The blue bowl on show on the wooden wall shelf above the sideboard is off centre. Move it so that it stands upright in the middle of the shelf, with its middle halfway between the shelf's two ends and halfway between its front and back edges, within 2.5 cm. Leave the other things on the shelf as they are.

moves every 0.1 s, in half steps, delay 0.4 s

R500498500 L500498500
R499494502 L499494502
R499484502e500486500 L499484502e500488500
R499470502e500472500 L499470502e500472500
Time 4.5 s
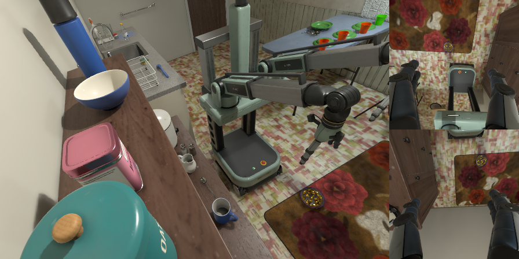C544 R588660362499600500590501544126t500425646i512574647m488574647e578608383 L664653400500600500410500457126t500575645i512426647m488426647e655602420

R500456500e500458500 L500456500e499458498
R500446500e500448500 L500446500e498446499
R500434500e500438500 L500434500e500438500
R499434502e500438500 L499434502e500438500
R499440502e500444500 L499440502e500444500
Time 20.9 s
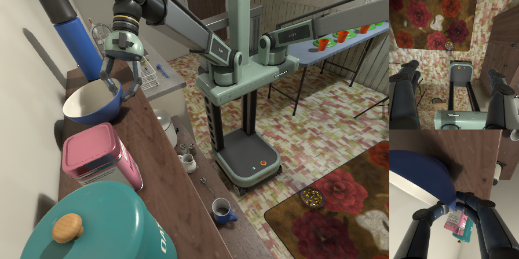C544 R442562349476572434591541511000t500493645i512508646m488508647e466534407 L664612400500600500410500457126t500575645i512426647m488426647e655562420

R502502501496500505500
R504502501
hold
R504500501
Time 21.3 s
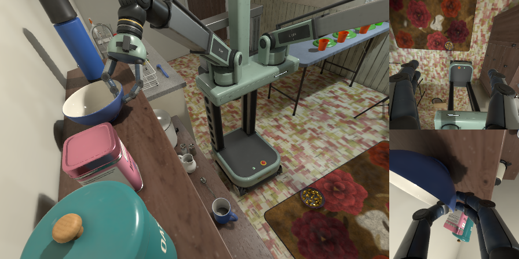C544 R443563348473569432589544510000t500493645i512508646m488508647e468537408 L664612400500600500410500457126t500575645i512426647m488426647e655562420

R501502502
R501502502
R499502502
hold
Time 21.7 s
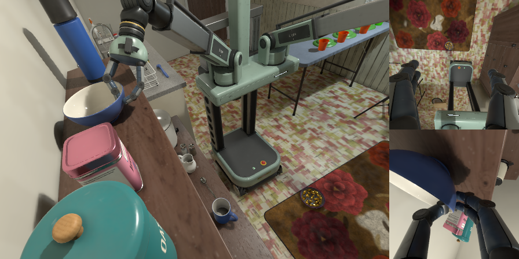C544 R443564348473568432589545509000t500493645i512508646m488508647e468538409 L664612400500600500410500457126t500575645i512426647m488426647e655562420

hold
R499496502
hold
Rt500525484m500477487
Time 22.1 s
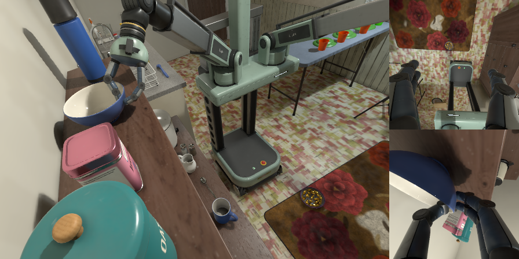C544 R443564348473567431589545509000t500493645i512508646m488508647e468539409 L664612400500600500410500457126t500575645i512426647m488426647e655562420

hold
hold
hold
R502498501500500500500t500514493i500488495m500488494
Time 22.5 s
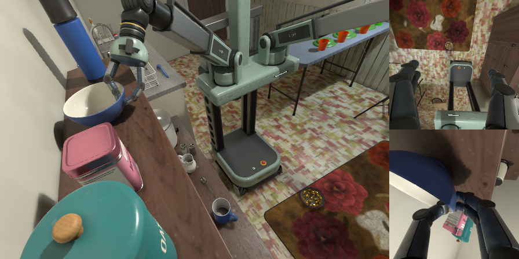C544 R443564348473568432589545509000t500493645i512508646m488508646e468538409 L664612400500600500410500457126t500575645i512426647m488426647e655562420

Rt500500501i500499500m500499500
Rt500498500i500502500m500502500
Rt500496500i500504500m500505500
R500500500t500490499i500510499m500512500
Rt500479499i500521499m500523500
Rt500482500i500516500
Rt500489500i500510500m500511500
Rt500497500m500502500
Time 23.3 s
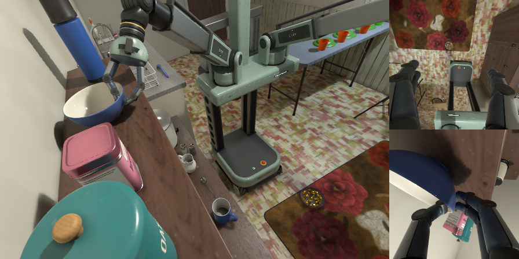C544 R443564348473568431589545509005t500489645i512511647m488510646e468538409 L664612400500600500410500457126t500575645i512426647m488426647e655562420

hold
R502496501
R504494501
R503490503
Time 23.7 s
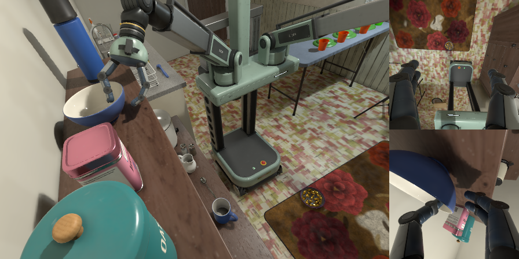C544 R443564348473568432589545509041t500470645i512528646m488529646e468538409 L664612400500600500410500457126t500575645i512426647m488426647e655562420

R503488503
R503482505
R505478505
R505474505
R507474506
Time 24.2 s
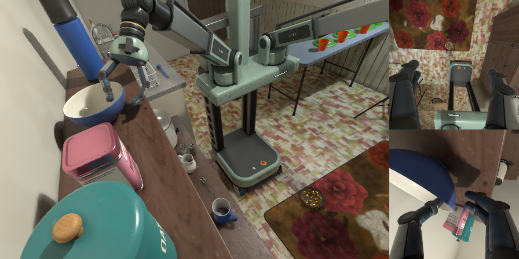C544 R443563349473568432589545509041t500471645i512528646m488528646e468538409 L664612400500600500410500457126t500575645i512426647m488426647e655562420

R507472506
R508472508
R508470508
R509470507
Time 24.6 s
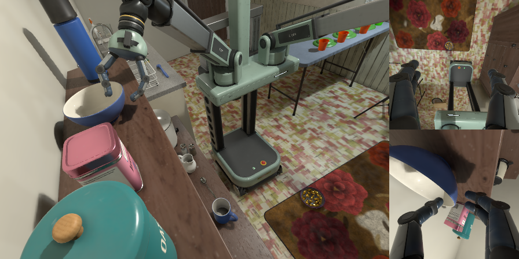C544 R444560349473568432589545509041t500471645i512528646m488528646e469534409 L664612400500600500410500457126t500575645i512426647m488426647e655562420

R512470503
R518474501500498500500
R528476495500496500500
R538480492500494500500
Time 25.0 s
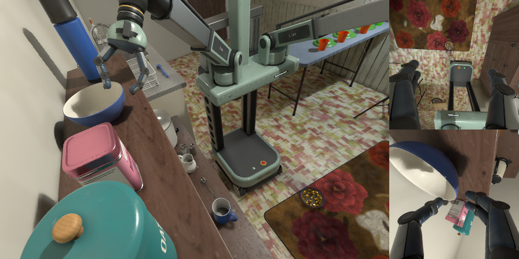C544 R445555351473568431589545509041t500471645i512528646m488528646e470530410 L664612400500600500410500457126t500575645i512426647m488426647e655562420

R547484486500492500500
R555492482500490500500
R562496480500488500500
R569496478500486500500
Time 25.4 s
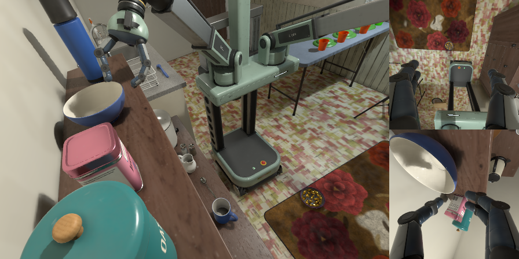C544 R449551350474568431588545511041t500471645i512528646m488528646e473526410 L664612400500600500410500457126t500575645i512426647m488426647e655562420

R573496477500486500500
R577496476500486500500
R579498476500486500500
R577498478500486500500
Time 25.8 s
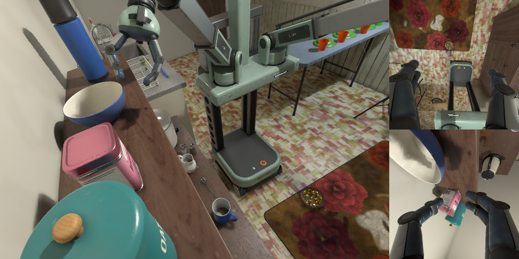C544 R461550346479568429587545518041t500471645i512528646m488528646e479526407 L664612400500600500410500457126t500575645i512426647m488426647e655562420

R576498480500486500500
R576498482500486500500
R571498484500488500500
R566498487498488499500
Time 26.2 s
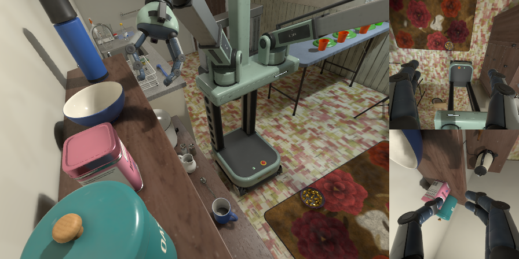C544 R475550342485568428585546525041t500471645i512528646m488528646e487525404 L664612400500600500410500457126t500575645i512426647m488426647e655562420

R557498489498490499500
R550498493500492500500
R539498494500494500500
R528498497501494498500
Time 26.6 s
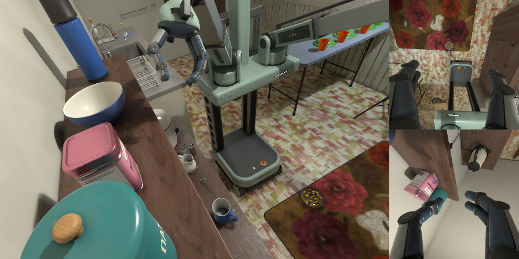C544 R486550339490568427583546531041t500471645i512528646m488528646e495525402 L664612400500600500410500457126t500575645i512426647m488426647e655562420

R517498499
hold
hold
hold
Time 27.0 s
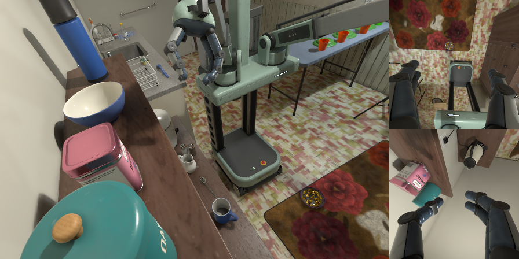C544 R493550338493567426582546534041t500471645i512528646m488528646e500526401 L664612400500600500410500457126t500575645i512426647m488426647e655562420

hold
hold
hold
hold
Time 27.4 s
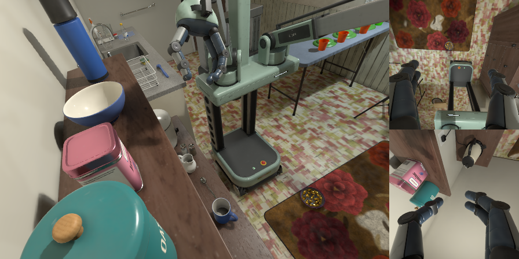C544 R494550337494568427582545535041t500471645i512528646m488528646e500525401 L664612400500600500410500457126t500575645i512426647m488426647e655562420

hold
hold
hold
hold
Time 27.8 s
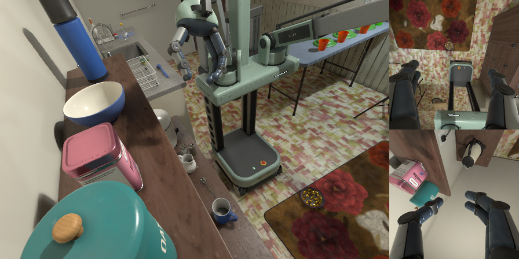C544 R494550337494568427582545535041t500471645i512528646m488528646e500525401 L664612400500600500410500457126t500575645i512426647m488426647e655562420

hold
hold
hold
hold
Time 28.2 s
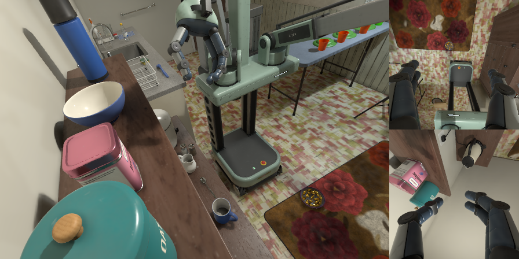C544 R494550337494568427582545535041t500471645i512528646m488528646e500525401 L664612400500600500410500457126t500575645i512426647m488426647e655562420

done
